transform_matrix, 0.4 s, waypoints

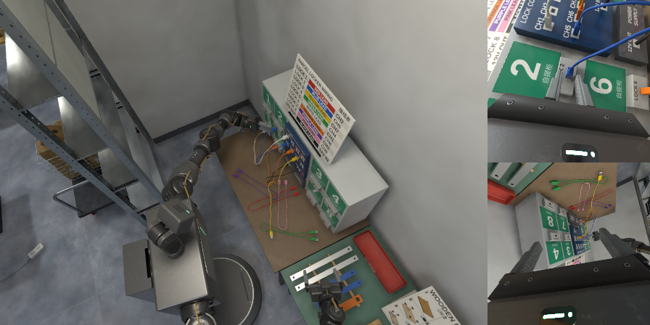R 541 -171 319, 18 80 -57, -98 22 0, 110. L 580 640 244, 80 -60 1, 0 -2 -100, 25. Base. Camera 308 -339 1643, 5 50 -86, 96 -26 -10
right matrix: -0.128 -0.975 0.180 0.541 -0.558 0.221 0.800 -0.171 -0.820 0.002 -0.573 0.319; gripper: 0.110
left matrix: -0.602 0.005 0.798 0.580 -0.798 -0.017 -0.602 0.640 0.011 -1.000 0.014 0.244; gripper: 0.025
base: 0.000 0.000 0.000

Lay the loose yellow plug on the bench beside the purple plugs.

right matrix: -0.127 -0.975 0.181 0.541 -0.558 0.221 0.800 -0.171 -0.820 0.001 -0.573 0.319
left matrix: -0.635 0.044 0.771 0.531 -0.771 0.018 -0.636 0.659 -0.042 -0.999 0.022 0.246
